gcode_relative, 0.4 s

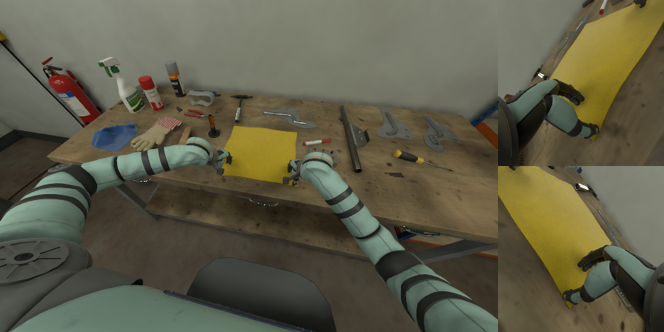R 497 -64 168, 0 0 -100, 97 26 0, 51, tips 13 8 105, 17 71 105, 3 71 105. L 490 209 168, 0 0 -100, -97 26 0, 50, tips 13 -8 105, 17 -70 105, 4 -71 105. Base. Head 12 48. Camera 95 17 702, 61 14 -78, 21 -98 -1

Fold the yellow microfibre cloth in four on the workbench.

T1 G91 G1 X-0.3 Y1.2 Z-0.5 A0.0 B0.0 C0.0 S40.7
T1 M100 (thumb) 0.0 4.8 0.0
T1 M100 (index) 0.5 -5.3 0.0
T1 M100 (middle) -0.1 -5.6 -0.1
T2 G91 G1 X0.3 Y-1.4 Z-1.5 A0.0 B0.0 C0.0 S40.0
T2 M100 (thumb) 0.0 -5.3 0.0
T2 M100 (index) 0.0 5.0 0.0
T2 M100 (middle) 0.4 5.2 -0.1
